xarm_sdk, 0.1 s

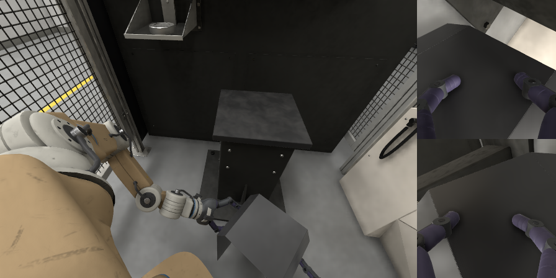R 447 -16 234, 47 84 -26, -50 1 -87, 66, tips 0 -42 146, 0 41 146. L 411 208 234, 69 -46 -56, 69 18 70, 68, tips 0 43 146, 0 -41 147. Head 53 44. Camera 198 66 863, 43 57 -70, 80 -60 0
right.set_servo_cartesian([447.5, -16.4, 234.2, -106.8, 25.1, -36.8])
right.set_gripper_position(447)
right.move_thumb(0.0, -42.4, 145.9)
right.move_index(0.0, 40.5, 146.1)
left.set_servo_cartesian([411.2, 207.5, 234.4, 128.6, 25.9, 75.8])
left.set_gripper_position(458)
left.move_thumb(0.0, 43.4, 146.0)
left.move_index(0.0, -41.1, 146.7)
head.move(53.0, 44.0)

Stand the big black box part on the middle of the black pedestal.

right.set_servo_cartesian([453.7, -8.0, 258.9, -105.7, 26.1, -35.3])
right.set_gripper_position(441)
right.move_thumb(0.0, -42.1, 146.4)
right.move_index(0.0, 39.2, 147.8)
left.set_servo_cartesian([424.5, 181.4, 259.1, 127.5, 27.4, 73.5])
left.set_gripper_position(469)
left.move_thumb(0.0, 43.4, 147.0)
left.move_index(0.0, -42.0, 146.8)
head.move(53.1, 44.1)
